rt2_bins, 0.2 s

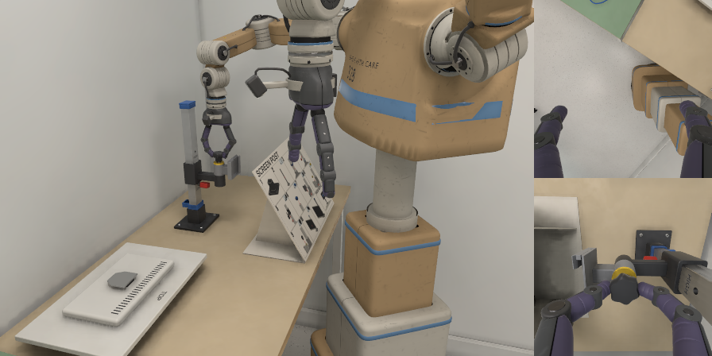R 378 -417 1016, 2 0 -100, 82 -57 2, 26, tips 0 -20 145, 0 23 146. L 351 348 1225, 0 0 -100, 0 -100 0, 126, tips 0 75 146, 0 -74 147. Base. Camera 558 925 1447, -23 -91 -36, -97 25 -3

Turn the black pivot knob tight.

0 129 128 129 128 128 128 214 128 102 141 128 165 149 128 128 128 128 128 128 0 128 128 128 128 128 128 128 128 128
